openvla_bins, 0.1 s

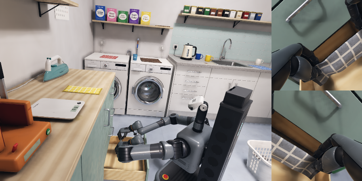R -141 459 1516, -33 87 36, -94 -34 -3, 2, tips 16 40 124, 24 57 126, 6 58 126, -13 48 121. L -138 525 1354, -32 87 37, 94 33 3, 1, tips 18 -45 123, 25 -65 124, 6 -60 126, -13 -55 120. Camera 1282, 9 -93 -36

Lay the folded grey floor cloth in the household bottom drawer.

123 137 131 130 127 132 0 128 128 128 128 128 128 128 128 128 128 128 128 123 136 131 128 127 131 0 128 128 128 128 128 128 128 128 128 128 128 128
